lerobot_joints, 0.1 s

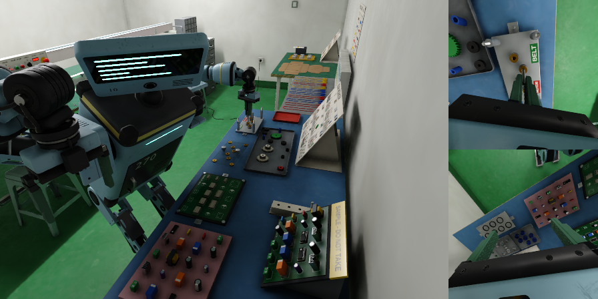R joints 29 123 32 104 130 -104 30, 378 -395 345, 0 0 -100, 0 100 0, 110. L joints 115 138 -84 114 -85 90 -119, 120 647 86, 0 0 -100, -100 9 0, 6. Torso joints 331. Base. Camera 843 -562 682, -51 69 -51, 81 58 -2
{"right_j1.pos": 28.9, "right_j2.pos": 123.3, "right_j3.pos": 32.0, "right_j4.pos": 104.0, "right_j5.pos": 130.2, "right_j6.pos": -104.4, "right_j7.pos": 30.0, "right_grip.pos": 100, "left_j1.pos": 115.3, "left_j2.pos": 138.0, "left_j3.pos": -83.7, "left_j4.pos": 114.1, "left_j5.pos": -84.6, "left_j6.pos": 89.6, "left_j7.pos": -119.0, "left_grip.pos": 6, "t1.pos": 331.3, "forward.pos": 0.0, "left.pos": 0.0, "turn_left.pos": 0.0}

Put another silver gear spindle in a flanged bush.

{"right_j1.pos": 28.9, "right_j2.pos": 123.3, "right_j3.pos": 32.0, "right_j4.pos": 104.0, "right_j5.pos": 130.2, "right_j6.pos": -104.4, "right_j7.pos": 30.0, "right_grip.pos": 100, "left_j1.pos": 115.4, "left_j2.pos": 138.0, "left_j3.pos": -84.6, "left_j4.pos": 114.0, "left_j5.pos": -85.0, "left_j6.pos": 88.8, "left_j7.pos": -119.2, "left_grip.pos": 0, "t1.pos": 331.3, "forward.pos": -0.1, "left.pos": 0.1, "turn_left.pos": 0.0}
